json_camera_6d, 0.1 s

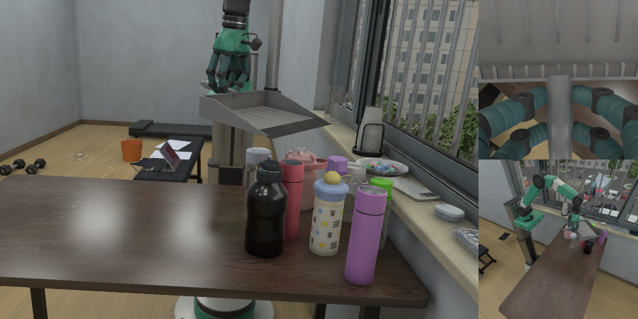R -32 -181 987, -13 93 34, -66 18 -73, 15, tips 18 -14 146, 18 17 146, -18 17 146, -18 -14 145. Camera 1267, 5 -96 -28
{"arm": {"position": [-0.032, -0.181, 0.987], "rotation": [0.741, 0.318, -0.591, -0.660, 0.180, -0.729], "gripper": 0.015, "thumb": [0.018, -0.014, 0.146], "index": [0.018, 0.017, 0.146], "middle": [-0.018, 0.017, 0.146], "ring": [-0.018, -0.014, 0.145]}}

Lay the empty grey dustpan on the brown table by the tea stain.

{"arm": {"position": [-0.073, -0.176, 0.986], "rotation": [0.630, 0.285, -0.723, -0.773, 0.141, -0.618], "gripper": 0.000, "thumb": [0.018, 0.019, 0.125], "index": [0.018, -0.028, 0.116], "middle": [-0.018, -0.026, 0.118], "ring": [-0.018, 0.025, 0.122]}}
